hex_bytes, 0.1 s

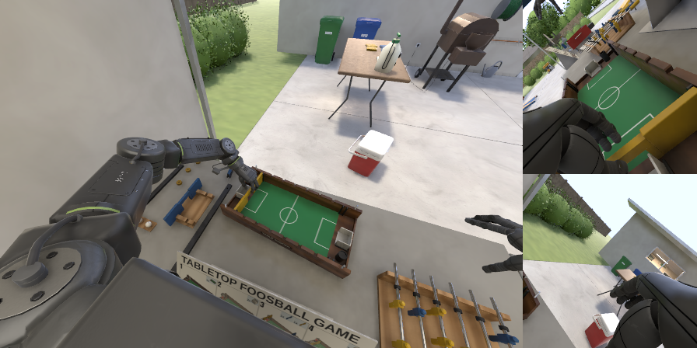R 478 386 138, 1 91 41, 3 -41 91, 81, tips 13 -10 103, 18 89 104, 3 89 105, -11 90 102, -24 88 86. L -53 600 449, 6 100 -4, -89 7 45, 19, tips 12 -23 105, 20 -54 106, 4 -54 105, -9 -35 48, -19 -35 44. Base. Camera 680, 0 75 66, 100 0 0

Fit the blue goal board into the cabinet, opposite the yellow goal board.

80080080080080080000080080080080080080080080080080080080080080080083B8606CF7D97FC7F19E08008008008008008008008008008017FF81580580C813800800800
